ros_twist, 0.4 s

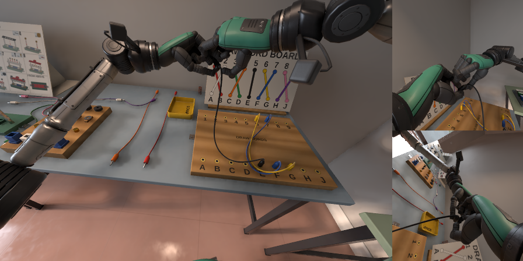R 548 -139 1050, 60 12 -79, 36 84 40, 13, tips 17 27 106, 17 67 108, 7 44 74, -10 41 66, -21 39 60. L 550 -133 1052, -36 -81 -47, -47 59 -66, 1, tips 16 -35 124, 16 -57 125, 7 -45 63, -10 -43 56, -22 -42 50. Base. Camera 216 -18 1162, 70 -18 -69, -19 -98 6

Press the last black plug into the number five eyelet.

right_twist: {linear: {x: 0.006, y: 0.003, z: -0.007}, angular: {x: 0.13, y: -0.01, z: -0.07}}
right_gripper: {position: 0.013}
right_thumb: {thumb_x: 0.000, thumb_y: 0.000, thumb_z: 0.000}
right_index: {index_x: 0.000, index_y: -0.003, index_z: 0.000}
right_middle: {middle_x: 0.000, middle_y: 0.000, middle_z: 0.000}
right_ring: {ring_x: 0.000, ring_y: 0.000, ring_z: 0.000}
right_little: {little_x: 0.000, little_y: 0.000, little_z: 0.000}
left_twist: {linear: {x: 0.000, y: 0.000, z: 0.000}, angular: {x: 0.00, y: 0.00, z: 0.00}}
left_gripper: {position: 0.000}
left_thumb: {thumb_x: 0.000, thumb_y: 0.000, thumb_z: 0.000}
left_index: {index_x: 0.000, index_y: 0.000, index_z: 0.000}
left_middle: {middle_x: 0.000, middle_y: 0.000, middle_z: 0.000}
left_ring: {ring_x: 0.000, ring_y: 0.000, ring_z: 0.000}
left_little: {little_x: 0.000, little_y: 0.000, little_z: 0.000}
cmd_vel: {linear: {x: 0.000, y: 0.000}, angular: {z: 0.000}}
